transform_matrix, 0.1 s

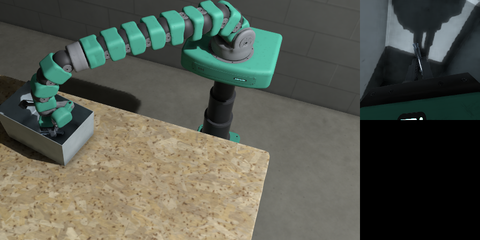R 562 -536 25, 0 0 -100, -93 -37 0, 12. Camera 1334 146 1253, -62 -16 -77, -31 95 5
matrix: 0.372 -0.928 0.001 0.562 -0.928 -0.372 0.000 -0.536 0.000 -0.001 -1.000 0.025; gripper: 0.012

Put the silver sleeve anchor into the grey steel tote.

matrix: 0.372 -0.928 0.001 0.561 -0.928 -0.372 0.000 -0.536 0.001 -0.001 -1.000 0.022; gripper: 0.000
